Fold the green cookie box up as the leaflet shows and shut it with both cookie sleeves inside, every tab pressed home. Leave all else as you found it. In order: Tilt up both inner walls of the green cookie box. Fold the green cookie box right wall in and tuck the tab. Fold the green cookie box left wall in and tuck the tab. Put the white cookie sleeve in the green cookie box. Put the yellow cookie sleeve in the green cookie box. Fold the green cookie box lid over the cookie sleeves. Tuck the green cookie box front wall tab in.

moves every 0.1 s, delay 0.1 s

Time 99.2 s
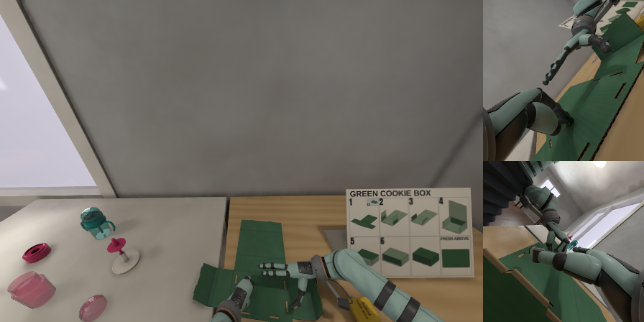C529 R532652315454589506412454511080t580529575i522620582m503629585e606614249 L505657313524586545460551424000t510461602i517462604m504459605e439639219

hold
R500500500t501500499
hold
hold
hold
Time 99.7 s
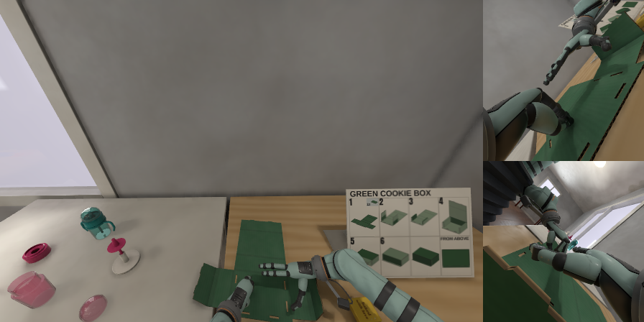C529 R532653315454589506412454511080t581529574i522620582m503629585e606614249 L505657313524586545460551424000t510461602i517462604m504459605e439639219

R513486500500501500500
R527475501499502500500
R535480499499503500500
R538490497500505500500
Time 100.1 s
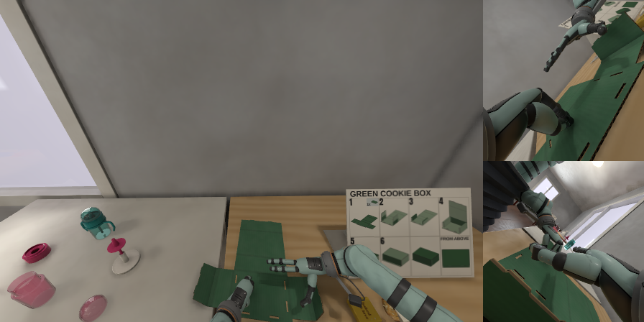C529 R540646315454589507412454513080t582529573i522620582m503629585e610611248 L505657313524586545460551424000t510461602i517462604m504459605e439639219

R539498497500506500500 L499505500
R537504497500506500500
R525516498500504500500e504501488
R512526499500502500500
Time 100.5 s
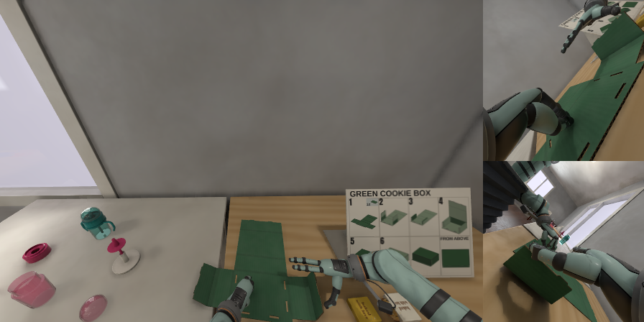C529 R556647314455589511414454521080t582529573i522620582m503629585e617608240 L505657313524586545460551424000t510460602i517462604m504459605e439639219

R504518500500501500500
hold
R499499500
hold
L499504500
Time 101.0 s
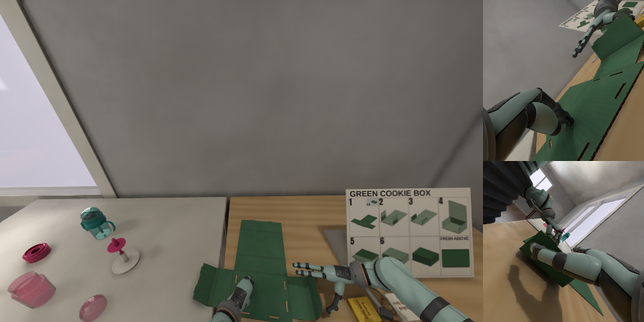C529 R558654314455588511414453522080t582529573i522620582m503629585e616610238 L505657313524586545460551424000t510460602i517462604m504459605e439639219

hold
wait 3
R489499501500499500500
R480500502500497500500
R476501502500496500500
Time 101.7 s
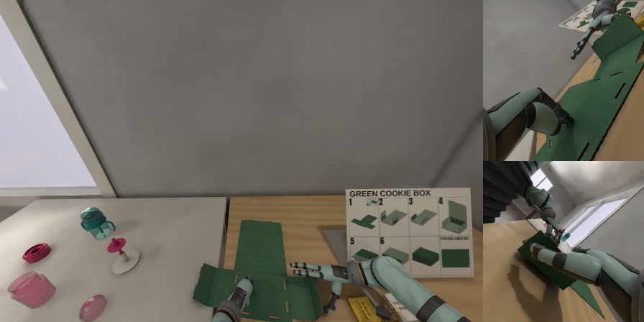C529 R555654315454588510414453521080t582529573i522620582m503629585e615611239 L505657313523586545460551424000t510460602i517462604m504459605e439639219

R476502502500496500500
R477503502500496500500t497499503
R479506502500496499500t496499504
R481511501t496500504
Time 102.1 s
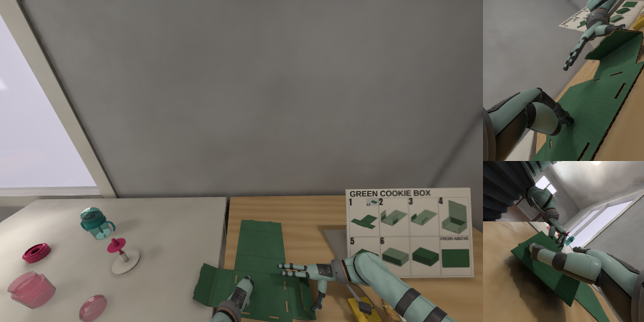C529 R545656316454589507413454514080t582526573i522620582m503629585e609614245 L505657313523586545460551424000t510460602i517462604m504459605e439639219

R484515500500499500500
R491510500
R497503500501500500500
R499500500
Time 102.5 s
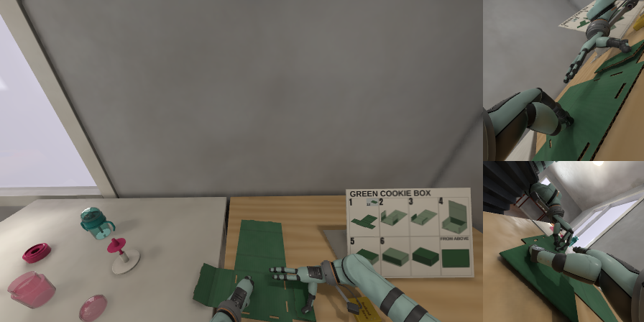C529 R541660316454589505412453513080t580527575i522620582m503629585e606616247 L505657313524586545460551424000t510461602i517462604m504459605e439639219

hold
hold
L499505500
R500498500
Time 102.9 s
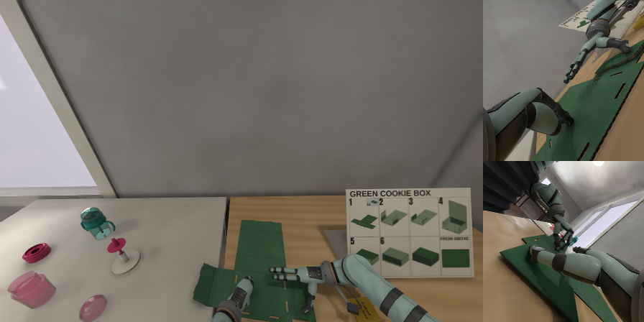C529 R541660316454588506413453513080t580528575i522620582m503629585e606616247 L505657313524586545460551424000t510460602i517462604m504459605e439639219

R504491500500501500500
R510484500500502500500
R514483499500502500500
R515485498501502500500
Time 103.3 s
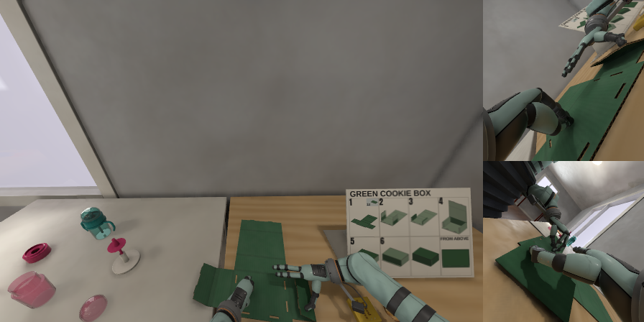C529 R544656316454589507413454515080t579528576i522620582m503629585e608615246 L505657313524586545460551424000t510460602i517462604m504459605e439639219

R517490498500503500500t499499501
R517494499500503500500
R510497500500502500500t499499501
hold
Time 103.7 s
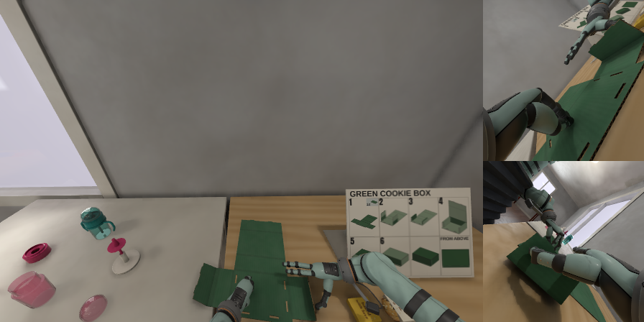C529 R551653315454589509413454518080t578527577i522620582m503629585e613612242 L505657313524586545460551424000t510460602i517462604m504459605e439639219

R500499500
hold
hold
R500496501507500498500e504499496
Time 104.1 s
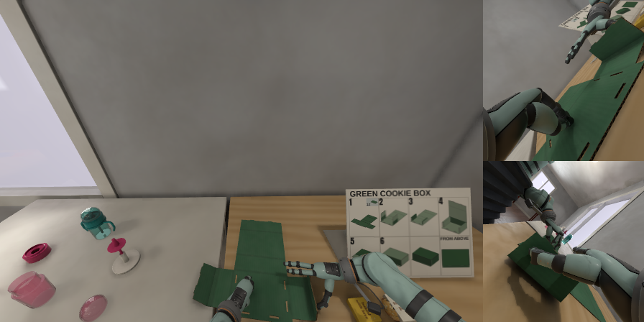C529 R551653315454589509413454519080t578527578i522620582m503629585e613612242 L505657313524586545460551424000t510460602i517462604m504459605e439639219

R501494502514500497500e504500490
R502494502516500497500
R502494502516500497500 L499504500
R502495502516500497500
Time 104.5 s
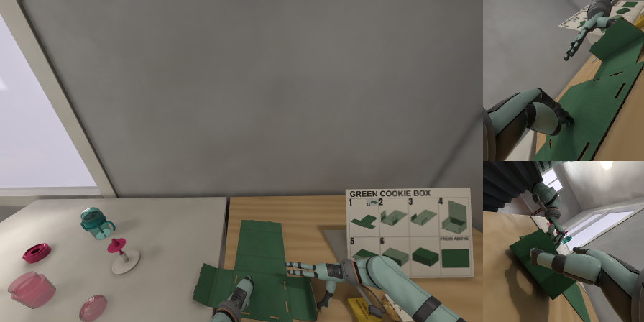C529 R553651317458587526411455510080t578527578i522620582m503629585e614612239 L505657313524586545460551424000t510460602i517462604m504459605e439639219

R502495502516500496500
R501497501516500496500
R500499501516500497500
R499502501516500497500
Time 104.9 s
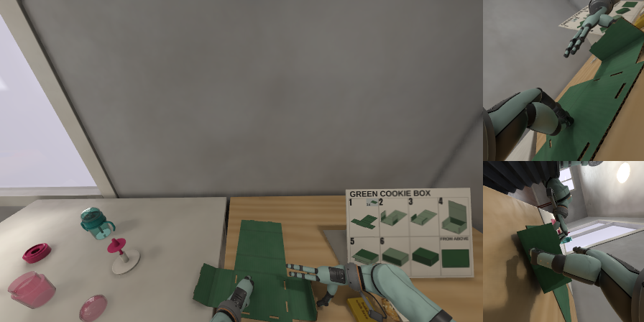C529 R554650318463580546409459499080t578527578i522620582m503629585e613615233 L505657313523586545460551424000t510460602i517462604m504459605e439639219

R498504501515500497500
R494504501510500498500
R490501501
R489499501
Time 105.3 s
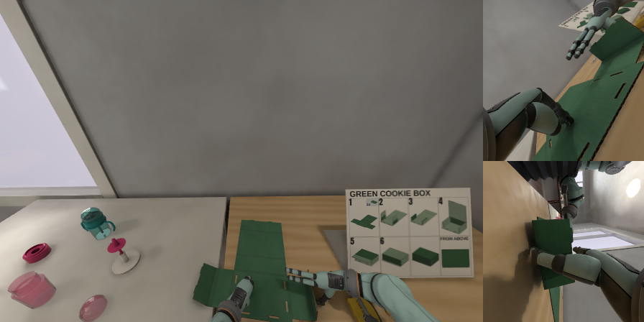C529 R552651319465572560408462491080t578527578i522620582m503629585e609620228 L505657313523586545460551424000t510460602i517462604m504459605e439639219

R491497501
R493495500499499500500t499500500
R494493500498498500500t499499501
R493492500496499501500t499499501
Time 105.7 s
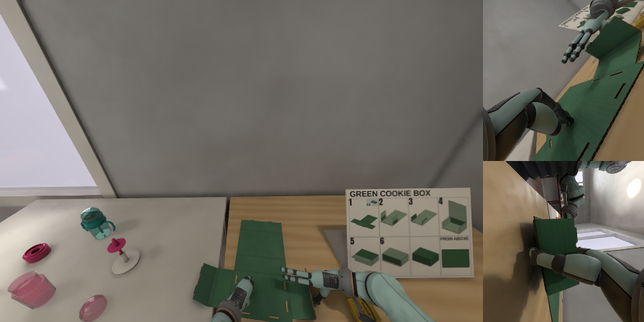C529 R549650319465573559408462491080t577526578i522620582m503629585e609621229 L505657313523586545460551424000t510460602i517462604m504459605e439639219

R491493500493500501500t499499501
R488494501490499502500t499500501
R485495501487498503500
R483497499485498503500
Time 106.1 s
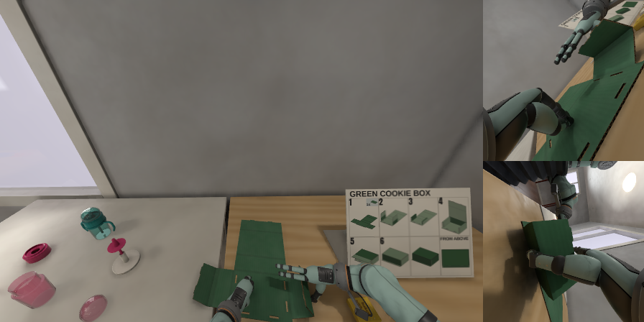C529 R545648320462578549409459494080t577522579i522620582m503629585e610618234 L505657313523586545460551424000t510460602i517462604m504459605e439639219

R481499498483498502500
R481502497482498502500
R481505497482498503500
R482508496482498503500
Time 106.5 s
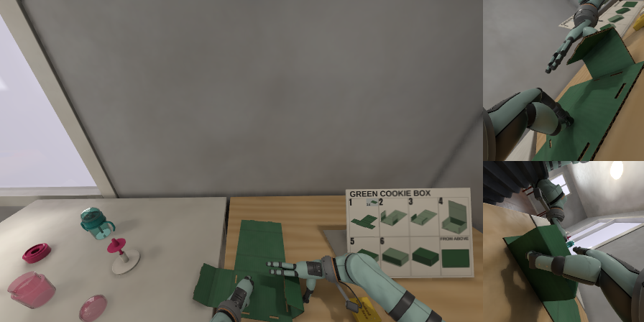C529 R537649318457586527411455502080t576522580i522620582m503629585e609616243 L505657313523586545460551424000t510460602i517462604m504459605e439639219

R485511496484498502500
R492513498488499501500
R498514499492500501500
R500509499
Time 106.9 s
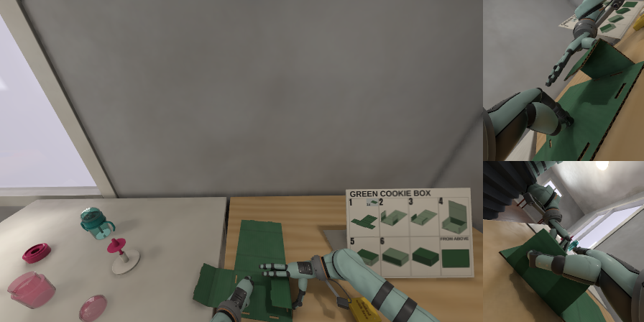C529 R532655316454588506412453509080t577523579i522620582m503629585e605616249 L505657313523586545460551424000t510460602i517462604m504459605e439639219

R499503499
R499500499500501499500
R499500500
L499505500
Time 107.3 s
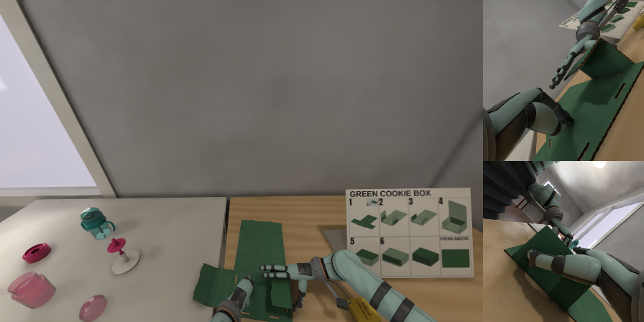C529 R533657316454589504412454511080t577523578i522620582m503629585e604616250 L505657313523586545460551424000t510460602i517462604m504459605e439639219

hold
R497501500
R496503500
R497504500
R499504500
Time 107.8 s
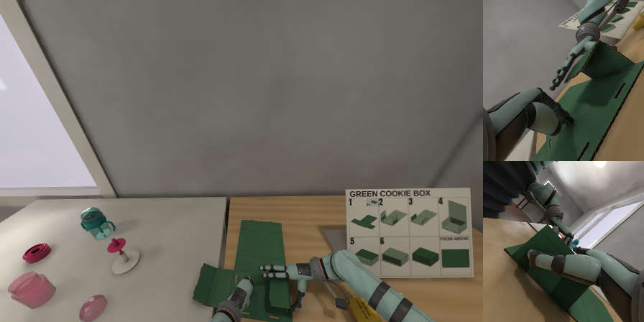C529 R532657316454589504412454511080t578523578i522620582m503629585e603617250 L505657313523586545460551424000t510460602i517462604m504459605e439639219

R500504500
R501504501
R502504500 L499504500
R503504500i501502497
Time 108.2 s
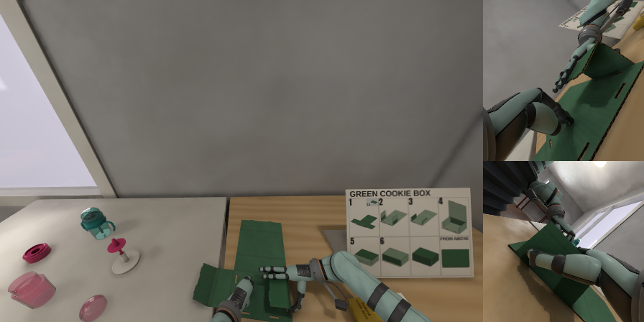C529 R532659316454589504412454511080t578523577i522620582m503629585e602617250 L505657313523586545460551424000t510460602i517462604m504459605e439639219

R503504499i502506491
R502505499
Rt499500500i501505491
Ri501505491m501500500
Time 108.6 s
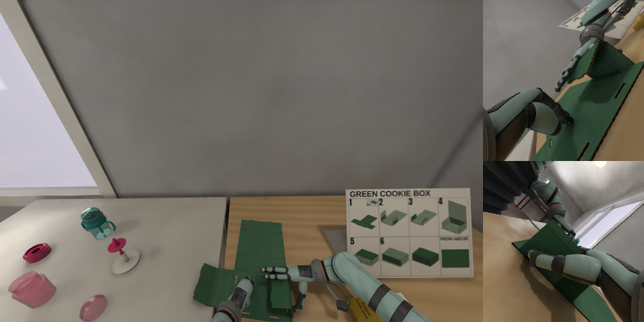C529 R534660316454589504412454511080t577524579i523624577m503629585e603617250 L506658313524586545460551424000t510460602i517462604m504458605e439640220

Rt499499501i500504492 L499505501
hold
R501504500
R501504499500500495500
